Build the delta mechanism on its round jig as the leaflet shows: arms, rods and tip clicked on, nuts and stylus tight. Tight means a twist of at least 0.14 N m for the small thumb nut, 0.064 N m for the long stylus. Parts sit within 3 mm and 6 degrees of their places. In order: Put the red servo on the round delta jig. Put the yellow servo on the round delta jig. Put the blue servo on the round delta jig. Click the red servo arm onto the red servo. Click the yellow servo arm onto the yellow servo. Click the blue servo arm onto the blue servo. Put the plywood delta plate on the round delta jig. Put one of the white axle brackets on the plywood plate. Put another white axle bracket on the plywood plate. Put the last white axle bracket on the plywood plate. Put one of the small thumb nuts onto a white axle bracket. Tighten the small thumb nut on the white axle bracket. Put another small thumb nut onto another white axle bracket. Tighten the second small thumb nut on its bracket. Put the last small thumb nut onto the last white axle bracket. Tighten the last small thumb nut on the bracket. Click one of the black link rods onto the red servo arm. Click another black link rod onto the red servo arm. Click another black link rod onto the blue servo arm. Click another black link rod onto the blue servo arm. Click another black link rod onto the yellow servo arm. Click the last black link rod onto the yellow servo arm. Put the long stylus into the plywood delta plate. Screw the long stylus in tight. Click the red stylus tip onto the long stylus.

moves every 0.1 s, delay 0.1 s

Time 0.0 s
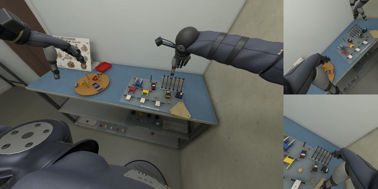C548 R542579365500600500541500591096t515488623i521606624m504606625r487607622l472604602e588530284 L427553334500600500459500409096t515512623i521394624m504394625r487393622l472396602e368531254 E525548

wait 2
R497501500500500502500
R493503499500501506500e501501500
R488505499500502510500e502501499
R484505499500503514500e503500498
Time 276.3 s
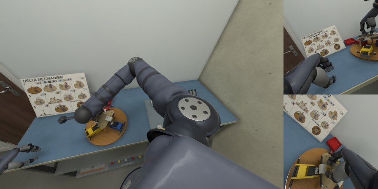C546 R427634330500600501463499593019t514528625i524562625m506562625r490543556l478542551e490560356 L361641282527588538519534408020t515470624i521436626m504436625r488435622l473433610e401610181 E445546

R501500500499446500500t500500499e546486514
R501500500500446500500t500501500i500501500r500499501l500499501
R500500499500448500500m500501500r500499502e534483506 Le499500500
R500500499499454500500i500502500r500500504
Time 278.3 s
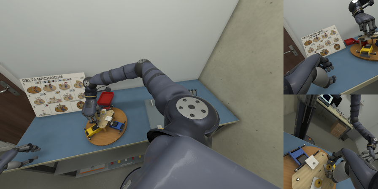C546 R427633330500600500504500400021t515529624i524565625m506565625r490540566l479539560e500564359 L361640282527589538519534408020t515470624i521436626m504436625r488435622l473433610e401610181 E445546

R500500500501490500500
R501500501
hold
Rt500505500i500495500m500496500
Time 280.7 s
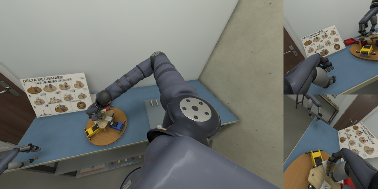C546 R427634330501600500402501519012t515533624i524560625m506561625r490541556l478541551e517557364 L360641282527588538519534408020t515470624i521436626m504436625r488435622l473433610e400610181 E445546

R499500501501552501500i498493498
R498500502501554500500
R499500502500554500500t502514496e454516485
R499500502501554500500
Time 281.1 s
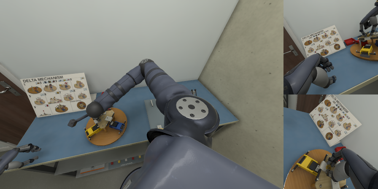C545 R427634330500600500443500582012t515533624i524559625m506560624r490543556l478542551e503564361 L360641282527588538519534408020t515470624i521436626m504436625r488435622l473433610e401610181 E445546

R499501502501554499500e457514480
R500501501500553499500e457499479
R500500501500538499500e470489486
hold
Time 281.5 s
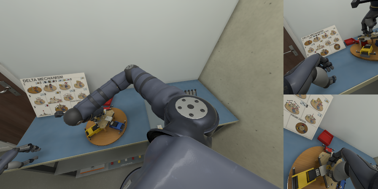C546 R427634330499600500516500599012t514533624i523559625m506560625r490543556l478542551e486568353 L361641282527588538519534408020t515470624i521436626m504436625r488435622l473433610e401610181 E445546

R501500502500504499500
hold
R501500501500500499500
Rt503512497i499496499m500497499
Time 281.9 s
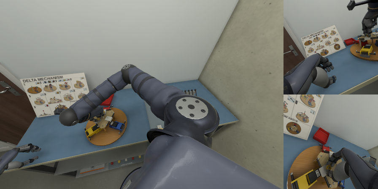C546 R427634330500600501524499597012t514532624i523559625m506560625r490543556l478542551e482567351 L360641282527588538519534408020t515470624i521436626m504436625r488435622l473433610e401610181 E445546

Rt501504499i500498499m500499499
R501499501500497500500t500499500i500501500m500501500e499490501
R500499502499480499500t500498500i500502500m500502500e507480507
R500499502499460499500t500497500i500503500m500503500e519477513
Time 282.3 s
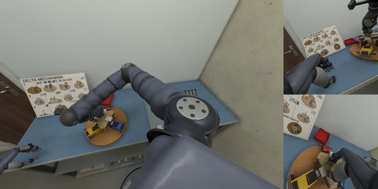C546 R427634330500600501518499598015t514531625i524560625m506561625r490543556l478542551e482565351 L361641282527588538519534408020t515470624i521436626m504436625r488435622l473433610e401610181 E445546

R501500500499449499500i500503500m500503500
R502500500500446499500m500501500
R502500500500446500500
R501500500499446500500
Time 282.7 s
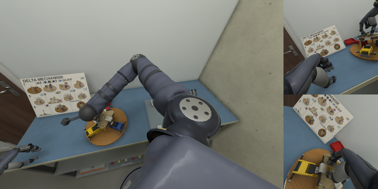C546 R427634330501600501447500585020t514528625i524563625m506564625r490543556l478542551e494557358 L361641282527588538519534408020t515470624i521436626m504436625r488435622l473433610e401610181 E445546

R500500500499446500500e544486511 Le500500499
R501500500499447500500i500501500r500499502l500499501
R501500500499453500500t501500500m500501500r500498504l500499504
R500500499499459500500i500501500r500499503l500499503e508476500
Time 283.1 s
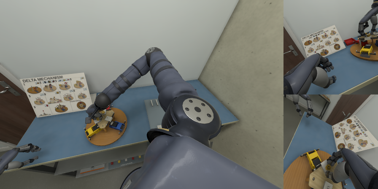C546 R427634330501600501403501523020t514528624i524564625m506563625r490542557l478541551e511552363 L361641282527588538519534408020t515470624i521436626m504436625r488435622l473433610e401610181 E445546

R500500499499463500500i500501500r500499507l501499505
R499498500499472501500l500500503
R498498501499481501500l500500503e486474493
R499499501500485500500m501500501r500500502l500500502e487484494
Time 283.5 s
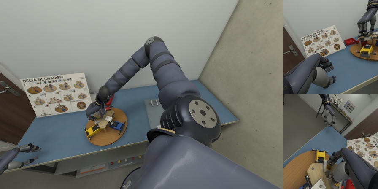C546 R427634330501600500403501475021t515528624i524565625m506564625r490541564l478540556e511540362 L361641282527588538519534408020t515470624i521436626m504436625r488435622l473433610e401610181 E445546

R499500502501485500500r500500502
R500500501500485500500
R501500500499485500500l500500501e515532508
R501500500500483500500
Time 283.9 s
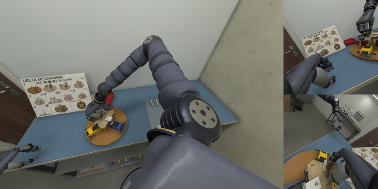C546 R427634330501600501411501454021t515528624i524565625m507564626r490541566l478540558e509539361 L361641282527588538519534408020t515470624i521436626m504436625r488435622l473433610e401610181 E445546

R500500500500474500500e509540505
R500500499500465500500l501499501e500544501
R501501501500459500500
R499500500500453500500
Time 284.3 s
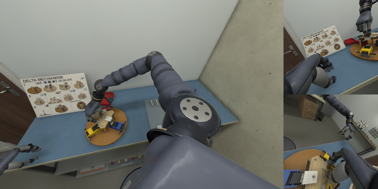C546 R427634330501600501438501422021t515528624i524565625m507564626r490541566l479539559e512556363 L360641282527588538519534408020t515470624i521436626m504436625r488435622l473433610e401610181 E445546

R499499500500449500500e461511490
R499500499500447499500
R499500499500454499500e459503485
R500500500500475499500
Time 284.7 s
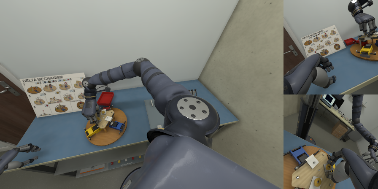C546 R427634330500600500508500400021t515528624i524565625m507564626r490541566l479539560e498562359 L361641282527589538519534408020t515470624i521436626m504436625r488435622l473433610e401610181 E445546

hold
R501500501501499500500
hold
hold
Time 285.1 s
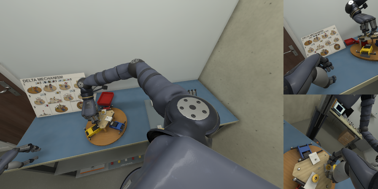C546 R427634330500600500521500402021t515528624i524565625m507564626r490541566l479539560e491562357 L360641282527589538519534408020t515470624i521436626m504436625r488435622l473433610e400610181 E445546

R500501499t500506500i500495500m500494500
R500501498
Ri500495500m500494500
R500501500500504500500t501502499i500499500m500498499
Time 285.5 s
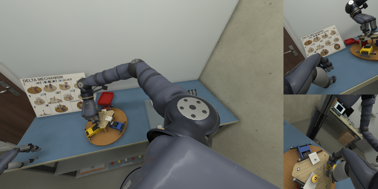C546 R427634330500600501521501402015t515531625i524561626m507560626r490541566l479539560e492562357 L361641282527588538519534408020t515470624i521436626m504436625r488435622l473433610e401610181 E445546

R500501500500522500500t501511496i499496498m499495497r500500499l500500499
R500501500500542500500t502520493i498492497m499491495r500500497l500500497e535496513
R501500501500551501500t503526491i498489496m499489495l501500497
R501500500500552501500t504524491i498489496r500500497e543488512
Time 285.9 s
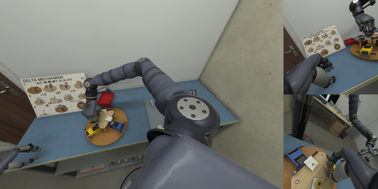C546 R427635330501600501480501402012t514533624i523561625m506559625r490541564l479539558e500563360 L361641282527588538519534408020t515470624i521436626m504436625r488435622l473433610e401610181 E445546

R501499499500546501500i498488496r500500497l501501498
R500500499500540501500l500500498e521483504
R499500499500536501500r500500497l500500498e511474502 Le502495501
R500500499500531501500r500500497l500500498
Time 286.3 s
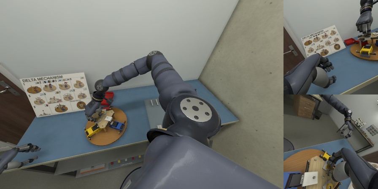C546 R427635330501600501424501435011t514534624i524561625m506558625r490540561l479539555e513556363 L360641282527588538519534408020t515470624i521436626m504436625r488435622l473433610e401610181 E445546

R500500499500526500500e500481499
R500500499500524500500r500501497l500501498e503495500
R500500499500524500500e510511502
R500500498500528500500e513528502 Le500499500
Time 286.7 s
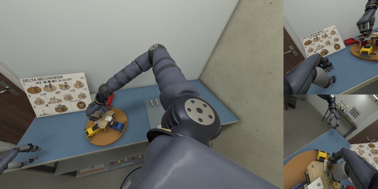C546 R427635330500600501405501470011t513534624i524560625m506559625r491541558l479540553e515549363 L361641282527588538519534408020t515470624i521436626m504436625r488435622l473433610e401610181 E445546

R500500499500533500500r499501499l500501499e512540500
R500500500500538500500e505539498
R499500500501545500500
R499500500501550500500t506523492r500501499l500501499
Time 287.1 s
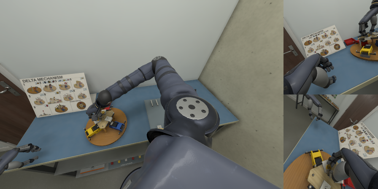C546 R427634329501600500402501520011t513534624i524560625m506559625r490542557l478541552e519562363 L360641282527589538519534408020t515470624i521436626m504436625r488435622l473433610e400610181 E445546

R499500500501553500500e463519492
R499500500501551500500
R499500500501534500500
Rt508524491
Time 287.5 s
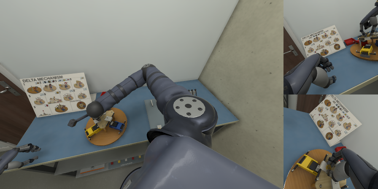C546 R427634329499600500440500580011t512533624i523559625m506559625r490543556l478542551e506571360 L361641282527588538519534408020t515470624i521436626m504436625r488435622l473433610e401610181 E445546

R500500500501503499500
hold
hold
R499500501500523500500e480506492
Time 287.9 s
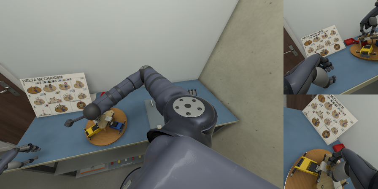C546 R427634329500600501445499583011t512533624i524559625m506559625r490543556l478542551e503572359 L360641282527589538519534408020t515470624i521436626m504436625r488435622l473433610e400610181 E445546

R499500501500546500500
R499500500500555499500t510524491e456507480
R499500500500552499500e457491482
R499500500501533500500
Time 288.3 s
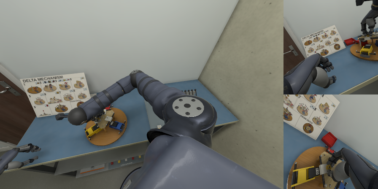C546 R427635330500600500504500600010t510534624i524559625m506559625r490543556l478542551e491576354 L360641282527589538519534408020t515470624i521436626m504436625r488435622l473433610e401610181 E445546

Re490495496
Rt515523491
R500500501500501499500
hold
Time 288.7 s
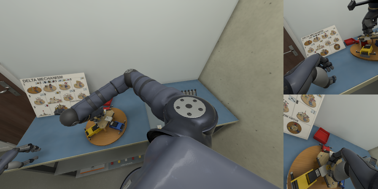C546 R427634329500600501523500597010t509534624i524559625m506559625r490543556l478542551e484573351 L360641282527589538519534408020t515470624i521436626m504436625r488435622l473433610e400610181 E445546

Rt512518494i498492497m499492496
Rt504506499i499497499m500497499
Rt500499500i500501500m500501500
Rt500498500i500502500m500502500
R499500500t501497500i500504500m500504500
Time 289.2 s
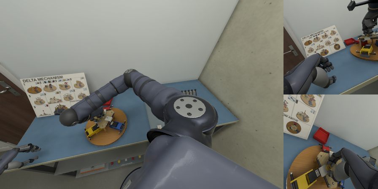C546 R427634330500600501523499597011t508533624i524560625m506559625r490543556l478542551e484573351 L360641282527588538519534408020t515470624i521436626m504436625r488435622l473433610e400610181 E445546

Rt501497500i500504500m500504500
Rt501497500i500502500
Rt501498500m500502500r500500501l500500501
Rt504499500r500500503l500498504
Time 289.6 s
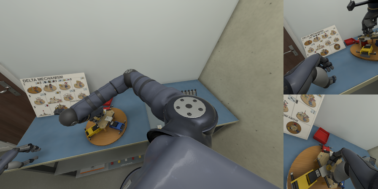C546 R427634330500600501523499597020t509529624i524564625m506564625r490543556l478542551e484573351 L361641282527588538519534408020t515470624i521436626m504436625r488435622l473433610e401610181 E445546

R501499500t505500500i500501500r500499503l500499503
R500498500500496500500r500498507l500499504e501491503
R500498500500477500500t503500501e509479510
R500499500500457500500r500500504l501498504
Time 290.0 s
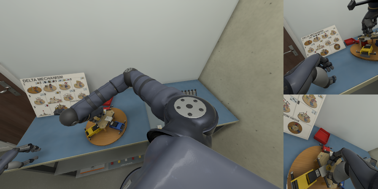C546 R427634330500600501517499599021t513529624i524564625m506564625r490541561l478541555e484571351 L361641282527588538519534408020t515470624i521436626m504436625r488435622l473433610e401610181 E445546

R501500500499448500500r500500502
R502500500499446500500r500500502l501499503
R501499500500446500500
R500499500500449500500e544485514
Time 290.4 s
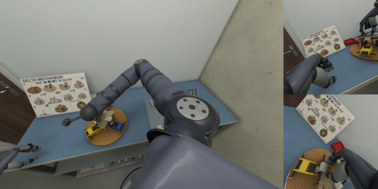C546 R427634330501600500444500583021t515529625i524565625m506564625r490541565l479539559e497564359 L360641282527588538519534408020t515470624i521436626m504436625r488435622l473433610e400610181 E445546

R500499500500468501500
hold
R499500500499498500500
hold
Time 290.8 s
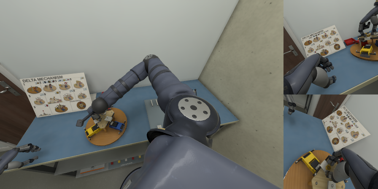C546 R427634329500600501417500555021t515529625i524565625m506564625r490541566l479539559e509560362 L360641282527588538519534408020t515470624i521436626m504436625r488435622l473433610e400610181 E445546

hold
hold
R501500500
Rt500506500i500496501m500495500
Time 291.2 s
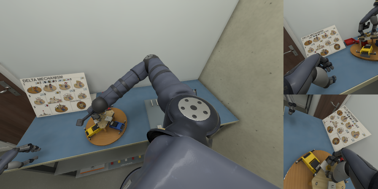C546 R427634330500600500417500555021t515529625i524565625m506564625r490541566l479539559e509560362 L361641282527588538519534408020t515470624i521436626m504436625r488435622l473433610e401610181 E445546

R500501500
Rt500506500i500495500m500495500
Rt500501499i500493499m500495499
Ri500493499m500499499
Rt501510497i499496498m500496498
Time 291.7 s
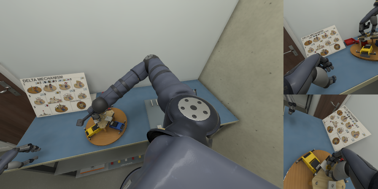C546 R427634330500600500417500555014t515531625i524560626m506560626r490541566l479539559e509560362 L360641282527588538519534408020t515470624i521436626m504436625r488435622l473433610e400610181 E445546

Rt502524493i498493497m500492497r500500498l500500498
Rt503528490i498491496m500490496r500500497
R500500500t503526491l501500497
Rt504527489i497487495m499488494r500500497
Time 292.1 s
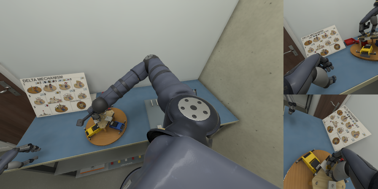C546 R427634330501600500417500555011t514533625i524559625m507559625r490541564l479539558e509560362 L360641282527588538519534408020t515470624i521436626m504436625r488435622l473433610e400610181 E445546

R499500500500512500500t504527489r500500497l501501498
R499501500500534500500t504530487i497486494m499486493l501501498
R499501500500549500500t506532486i497485494m499485493r500500497l500500498e459515487
R499501501501554500500m499484492l500500498
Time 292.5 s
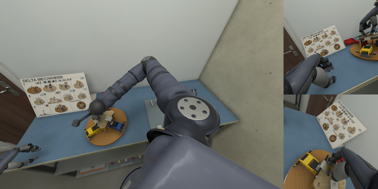C546 R427634329500600500431500573011t513533624i524558625m507560625r490541561l479540555e504562361 L360640282527589538519534408020t515470624i521436626m504436625r488435622l473433610e400610181 E445546

R500500501501555500500t510532486r500501497l500500498e457516480
R501501501500555500500t514532486i497489495m498483491l500501498e460507480
R501500500500543499500e467497483
R502500500501521499500t520531486i497491496m497481490r499501498l500501499
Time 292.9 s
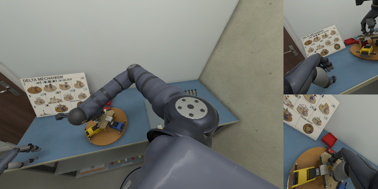C546 R427634330499600500505500600007t504535623i524554624m508561626r490541558l479540552e487568353 L361641282527588538519534408020t515470624i521436626m504436625r488435622l473433610e401610181 E445546

R502500500t522529487l500501499
R502500500500501500500t523529487i496490496m496480489
hold
Rt522529486i496485494m496482490r500501499
